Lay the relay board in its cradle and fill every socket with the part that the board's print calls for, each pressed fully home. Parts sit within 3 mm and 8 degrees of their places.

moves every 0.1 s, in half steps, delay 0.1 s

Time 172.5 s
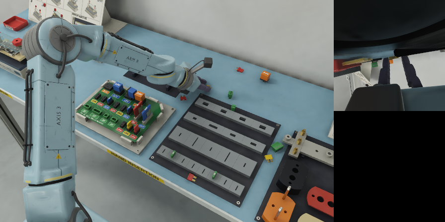C548 R527677434574563523470500596025e434595388

hold
hold
hold
hold
hold
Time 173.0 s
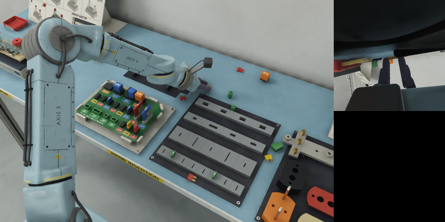C548 R527677434574563523471500596018e434595388

hold
R499492502
R497476500
R494446498502500504500
R485424494505502511500
R463420486510508527500e556406398
R436430479517512544500e552412387
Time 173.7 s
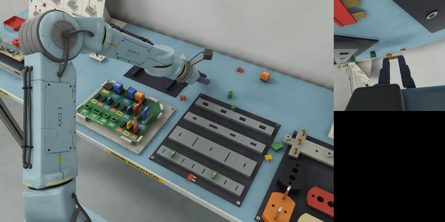C548 R525664433571567523472496596018e443579373

R415456471521518557500e550428390
R404482465519522566500e550446400
R396496462519524570500e545460414
R386500457515526575500e535468421
R379502452513530581500
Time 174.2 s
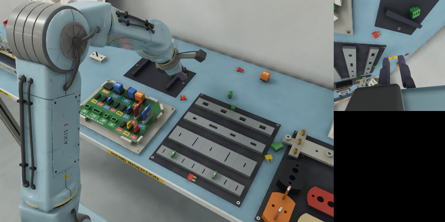C548 R497656423525593528505470595018e453565347

R369502450508534587500
R365500452503534591500
R374508456497532586500
R394520463494528577500
R427534475493518554500
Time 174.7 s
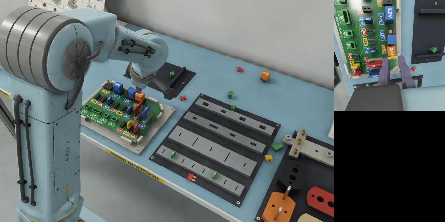C548 R464658411462587532550490586018e458562336

R460542484495510531500
R483536490497504515500
R495522494
R500508497
R498504499
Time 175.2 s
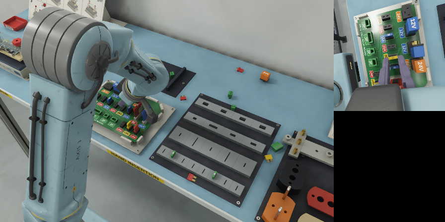C548 R459665408451581532554500584018e463564339

hold
hold
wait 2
R500506500
R497510500
R497510500
